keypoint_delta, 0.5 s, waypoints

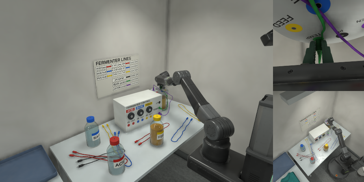R 249 556 1675, -4 72 70, -100 0 -5, 12. Base. Camera 1537, -1 33 94, 100 3 0

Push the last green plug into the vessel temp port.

R499501499518499501488499500 B500500500
